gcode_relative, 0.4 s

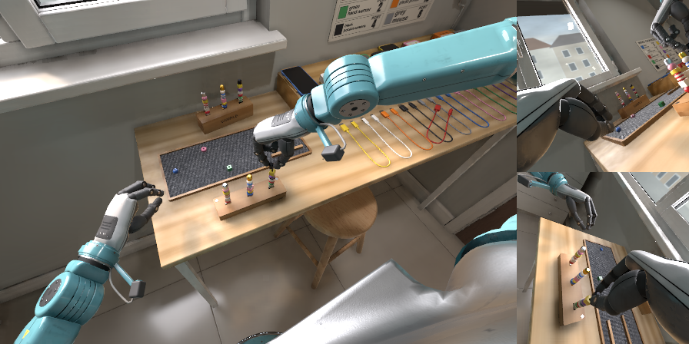R 440 -222 117, 1 -1 -100, 74 67 0, 1, tips 16 35 124, 16 58 125, 7 45 65. L 519 21 55, 50 -64 -59, -54 30 -78, 2, tips 15 -38 124, 21 -55 125, 4 -56 125. Base. Camera 165 -36 525, 52 -29 -80, -49 -87 0

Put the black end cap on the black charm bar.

T1 G91 G1 X-1.1 Y-0.5 Z-2.1 A0.0 B0.0 C0.0 S0.0
T2 G91 G1 X0.0 Y0.0 Z0.0 A0.0 B0.0 C0.0 S2.3
